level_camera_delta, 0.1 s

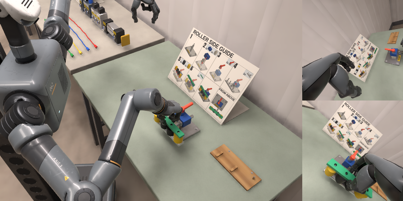R 67 758 668, 1 100 1, 81 -2 59, 18, tips 17 29 123, 25 63 125, 6 63 124, -14 43 56. L -28 501 1020, 0 100 -1, -100 0 -3, 58, tips 16 -9 123, 27 -84 125, 6 -84 124, -13 -40 66. Base. Camera 892, 0 70 72, 100 0 0

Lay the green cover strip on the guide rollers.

R498500502500501500485t502522493i499488496m500489496r500500500 L500500500500500500499t500500500i500500500m500501500r500500500 B500500500
